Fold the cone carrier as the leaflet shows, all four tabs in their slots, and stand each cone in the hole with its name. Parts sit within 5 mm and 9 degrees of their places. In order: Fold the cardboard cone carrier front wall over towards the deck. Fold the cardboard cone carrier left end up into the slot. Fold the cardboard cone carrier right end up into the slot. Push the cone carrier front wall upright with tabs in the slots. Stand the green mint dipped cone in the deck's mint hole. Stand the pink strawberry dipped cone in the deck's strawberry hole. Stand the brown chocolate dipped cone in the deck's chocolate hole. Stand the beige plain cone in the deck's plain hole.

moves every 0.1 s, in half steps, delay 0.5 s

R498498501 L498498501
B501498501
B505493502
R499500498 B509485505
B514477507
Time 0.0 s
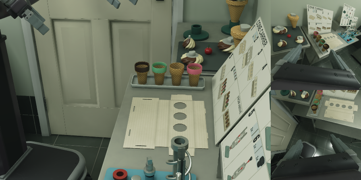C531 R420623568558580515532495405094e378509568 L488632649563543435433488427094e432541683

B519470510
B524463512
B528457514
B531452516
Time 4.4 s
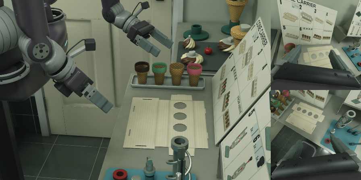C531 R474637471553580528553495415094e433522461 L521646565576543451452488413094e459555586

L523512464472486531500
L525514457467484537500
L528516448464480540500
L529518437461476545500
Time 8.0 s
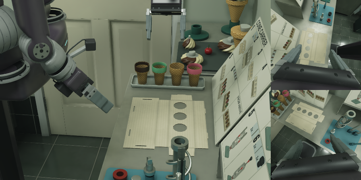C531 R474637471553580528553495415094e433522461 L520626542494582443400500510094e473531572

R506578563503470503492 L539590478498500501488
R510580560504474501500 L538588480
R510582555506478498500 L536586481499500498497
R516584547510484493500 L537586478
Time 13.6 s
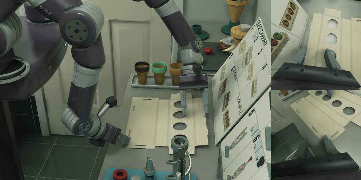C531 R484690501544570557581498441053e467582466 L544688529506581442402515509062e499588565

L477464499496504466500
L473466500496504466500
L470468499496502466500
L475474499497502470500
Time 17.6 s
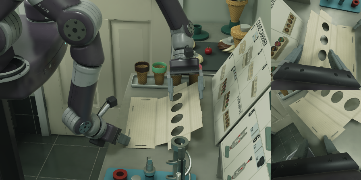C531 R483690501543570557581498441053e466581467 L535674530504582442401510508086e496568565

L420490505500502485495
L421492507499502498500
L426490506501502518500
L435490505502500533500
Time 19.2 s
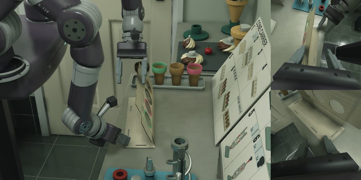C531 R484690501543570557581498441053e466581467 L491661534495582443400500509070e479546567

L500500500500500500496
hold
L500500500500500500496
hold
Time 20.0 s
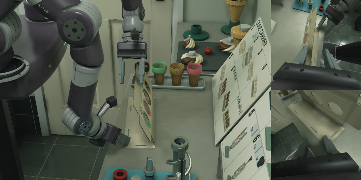C531 R483690501543570557581498441053e466581467 L492661534495582443400500509054e480546567

L500500500500500500496
hold
L500500500500500500496
hold
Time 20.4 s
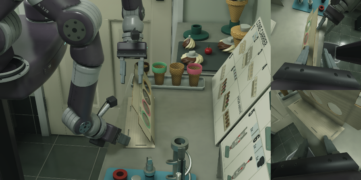C531 R483690501543570557581498441053e466581467 L492661534495582443400500509046e479546567

hold
L503498497500498515494
L505496496500496529491
L508498498500494535500
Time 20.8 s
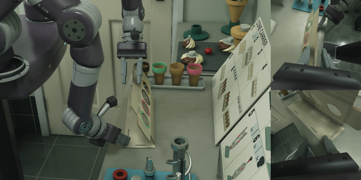C531 R483690501543570557581498441053e466581467 L492661534495582443400500509038e479546567

L508498500503494537496
L506498500503496537500
L504498499501496531500
L491506498500496506500
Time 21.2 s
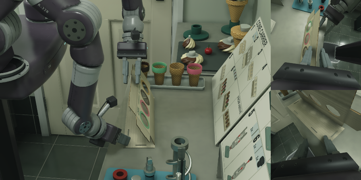C531 R483690501544570557581498441053e466581467 L492661534492582443400497509028e481546567

L477516499499498482500
L470522499498500467500
L473524500500500465500
L477526501500500465500
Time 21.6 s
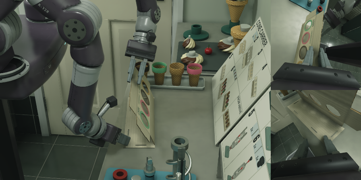C531 R484690501543570557581498441053e466581467 L493660534476579444403474505021e487549567

L480526502500500466500
L484526501500500466500
L488526502501500468500
L494516502500500479500
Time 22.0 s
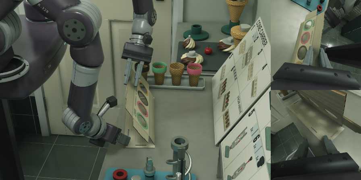C531 R483690501544570557581498441053e466581467 L490663534480579443403478504022e486550567

L498506501
hold
hold
L515484500502504499505
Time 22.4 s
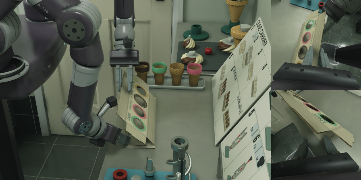C531 R484690501544570557581497441053e466581467 L485668534500582442400503504023e479552568

L529470498502506499508
L540466494508506500500
L547472490514502498500
L554478486519500494500
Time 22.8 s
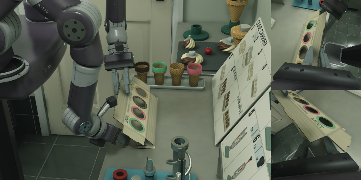C531 R484690501544570557581498441053e466581467 L484670534508581442401512504022e476554568

L558482485523498493500
L560486484525496492500
L557492483525496494495
L543508483522496497500
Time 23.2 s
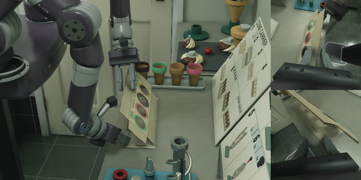C531 R484690501544570557581497441053e466581467 L489666534507582444401513507030e476549567

L528524483519496501496
L516532485516498504500
L510532486514498504500
L506520492
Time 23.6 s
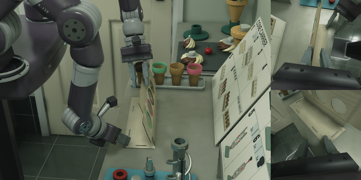C531 R484690501544570557581498441053e466581467 L501662531511590458402516508030e476544559

L501506498502500501500
L500498500
L500498500500500500500
hold
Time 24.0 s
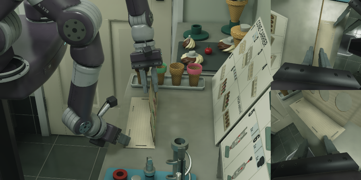C531 R484690501544570557581498441053e466581467 L508666527511595471401514508022e480545551

L500500500500500500492
L504498499501500504500
L508498500500498506500
L506500500500498506500
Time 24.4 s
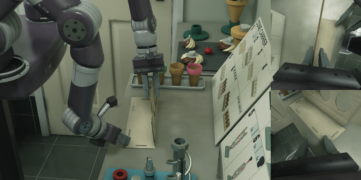C531 R484690501543570557581498441053e466581467 L509669526510596475401512508022e482547548

hold
L500500500
L500498500500500500486
hold
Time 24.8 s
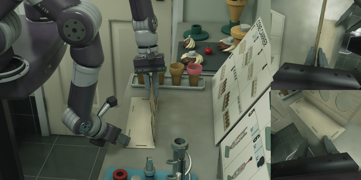C531 R484690501544570557581498441053e466581467 L509668526508597475401511508014e483547548

hold
hold
L502500499
L504502499501500502500
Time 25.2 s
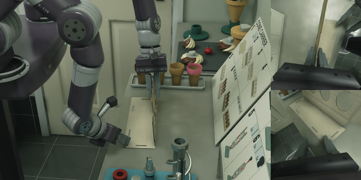C531 R484690501543570557581498441053e466581467 L510669526506597475401508508014e485547548

L508504498501500504500
L511506497499500498500
L514512498498500488500
L510516497497500478500
L506518498498500471500
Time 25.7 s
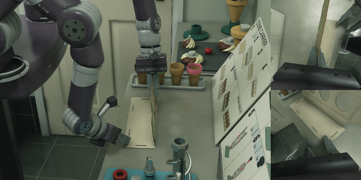C531 R484690501543570557581498441053e466581467 L510669526506597475401508508006e486547548

L502520499499500469500
L499520498498500467500
L498522499498500467500e421552516
L497526497497500470500
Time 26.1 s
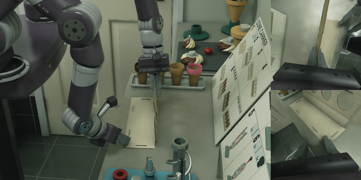C531 R484690501544570557581498441053e466581467 L513669526508596475401511508006e486548548

L501528498498498473500e468544504
L502518499499498484500e489524499
hold
hold
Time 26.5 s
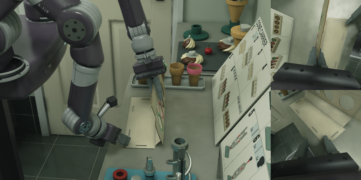C531 R484690501544570557581497441053e466581467 L514672526529592473405532508006e470556551

hold
L504506501501498502500
L508510500502498506500
L511514501501498510500
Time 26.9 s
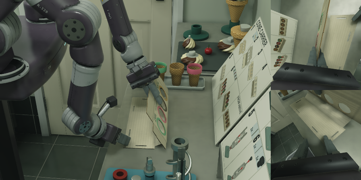C531 R484690501544570557581497441053e466581467 L513676526544585471412548507006e463563552

L511512501501498510500
L501498502
L488482502500498500500
L480472502
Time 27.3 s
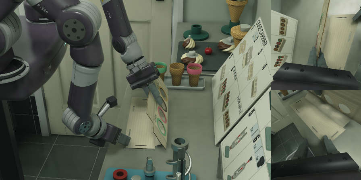C531 R484690501544570557581497441053e466581467 L514677526544585472412548507006e463564552

L477474501501500502524
L485486500
hold
hold
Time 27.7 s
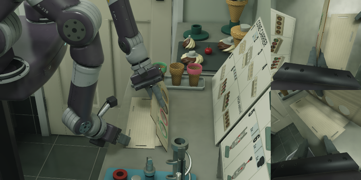C531 R484690501543570557581498441053e466581467 L515678526539588472410543507006e467563551

L499496502498500501500
L492480509490504507500
L485462513481510514500
L478458517475512522500
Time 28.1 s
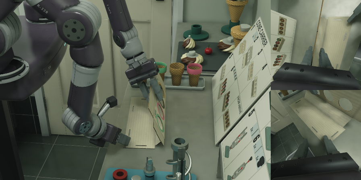C531 R484690501544570557581497441053e466581467 L511673526539588472410543507030e463559552

L478462517475510527500
L479470515476508532500
L483476512479506534503
L483480512479504535500
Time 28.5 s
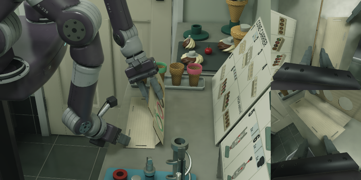C531 R484690501544570557581498441053e466581467 L511672527537588470409541507030e465557553

L485482511481504535500
L490490507488504522500
L495496504497502509500
hold
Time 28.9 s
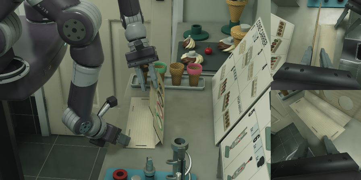C531 R484690501544570557581498441053e466581467 L507664530520586453404526508030e476547560

hold
hold
hold
L477510501500500500489
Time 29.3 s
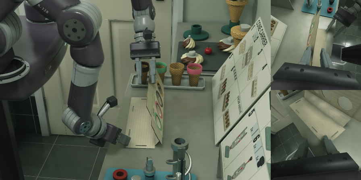C531 R484690501543570557581498441053e466581467 L504660532500582443401506508033e484547567

L455522503499498498500
L443534505498498494500
L443540505498500488500
L449548503498500480500
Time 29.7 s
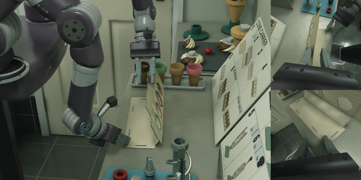C531 R484690501544570557581498441053e466581467 L504660532499582443400505508033e484547567

L457550503498500471500
L465550502498500467500
L473544502500500466500
L486526502500500479500
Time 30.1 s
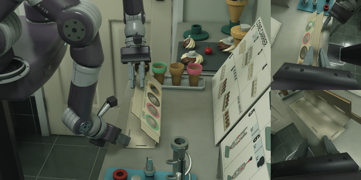C531 R484690501544570557581498441053e466581467 L495666533502581442401508508022e482549567

L496508501
hold
L500500500
R494508500
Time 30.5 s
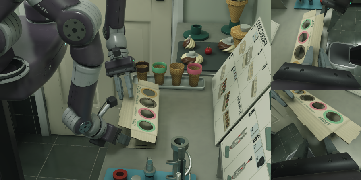C531 R484690501544570557581498441053e466581467 L486676533518578440404528507022e478560568

R487494491
R480474481
R471446467
R465430460501502502500
R476432468498510507500
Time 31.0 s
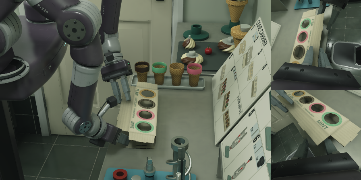C531 R484690501544570557581498441053e466581467 L485678534523577440406534507022e476565569

R497446482493520512500
R515466495488526516500
R526482503487530519500
R528490504487532519500
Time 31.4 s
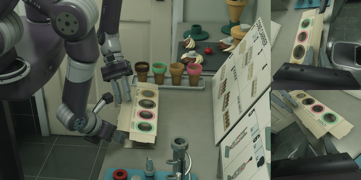C531 R479683496542571557581499441053e464575462 L485678534523577440406534507022e476565569

R528490502488532516500
R528490502488530516500
R526492503486530517500
R526492505486532517500
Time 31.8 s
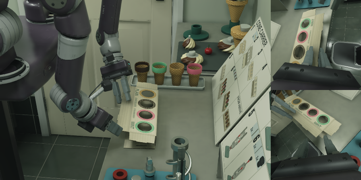C531 R480673492543578546571502430053e460561463 L485678534523577440406534507022e476565569

R528494508489532518500
R527496513489532518500
R527500519491532517500
R525502526493532517500e448534516 Le502500499
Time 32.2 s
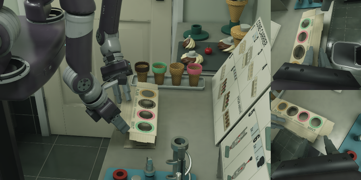C531 R486672493541586529553504415053e459553475 L485678534523577440406534507022e476564569

R527508534493532519500
R534516542495534518500e551516543
R534520550497534518500e563514550 L502500501500500500500
R530522550498532515500e564516552 Le501502502
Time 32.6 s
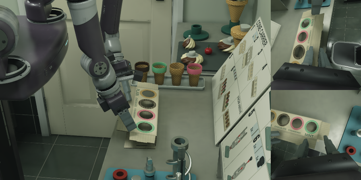C531 R493671496535593513531502405053e454551483 L486678534523577440406534507022e476564569

R522518544498528513500
R510510526500518508500
hold
hold
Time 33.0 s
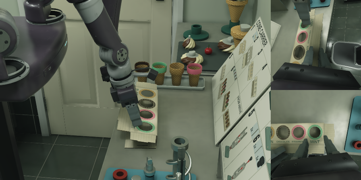C531 R498674503524597503507501400053e451556488 L485678534523577440406534507022e476564569

hold
hold
hold
R504510501500498500500
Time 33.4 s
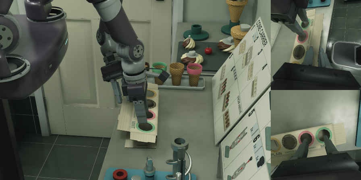C531 R503677511515599498491500400053e461560497 L485678534523577440406534507022e476564569

R511520503500496500500
R511524501
R506524500
R502526499
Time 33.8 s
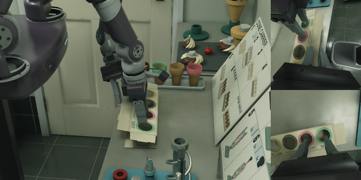C531 R503677511516599499491500400053e461560497 L485678534523577440406534507022e476564569

R500524500
R499514498
hold
hold
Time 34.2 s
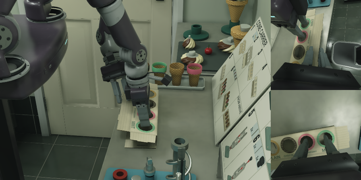C531 R505681511515599499493500400053e464563497 L485678534523577440406534507022e476564569

R498498501500500500462
hold
hold
hold
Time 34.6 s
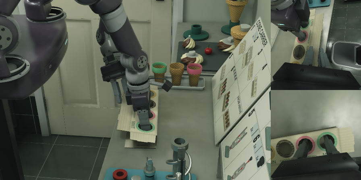C531 R505685511516599499493500400053e465567498 L485678534523577440406534507022e476564569

L498496501500500500503
L495478510503500503500
L494462523506500506511
L503468530512500517500
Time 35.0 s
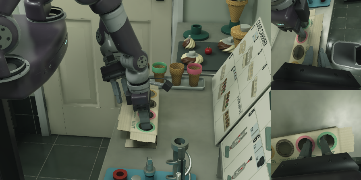C531 R505685511515599499493500400030e465568498 L485678534523577440406534507022e476564569

L512486532517498528511
L520498532521498533500
L522502531523500535512
L520500532523500535500
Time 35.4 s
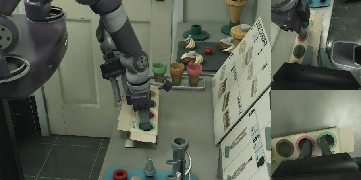C531 R505685511515599499493500400030e465567498 L485675535522578441406532508036e476563570

L518500532523500535511
R498498499 L518500532523500535500
Re526486511 L520500532523500533511e529500493
L520500532523498533500
